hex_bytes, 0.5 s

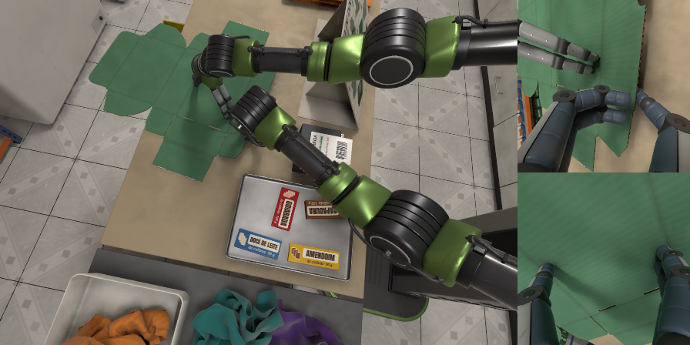R -104 711 497, 0 100 -1, 71 0 -70, 126, tips 0 -75 145, 12 74 147, -12 74 147. L -17 681 387, -39 78 49, 76 57 -30, 11, tips 0 46 146, 12 18 116, -12 18 115. Base. Camera 727, 5 94 34, 100 -5 0

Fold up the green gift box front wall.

80080080080080080011D8008008008008008008008008008046E47C28C683C7CFEF98007DB7F2800800800800800800800800800
